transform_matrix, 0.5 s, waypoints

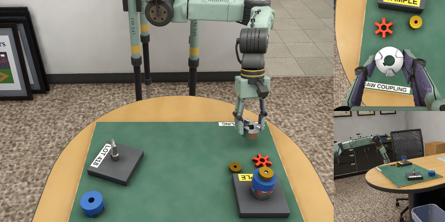R 707 315 81, 33 8 -94, 22 -97 0, 53. Base. Camera 1368 136 674, -76 -8 -64, -9 100 -1
matrix: 0.918 0.223 0.328 0.707 0.209 -0.975 0.078 0.315 0.337 -0.003 -0.942 0.081; gripper: 0.053
base: 0.000 0.000 0.000

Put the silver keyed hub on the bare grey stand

matrix: 0.705 0.662 0.255 0.739 0.623 -0.750 0.223 0.222 0.339 0.001 -0.941 0.107; gripper: 0.043
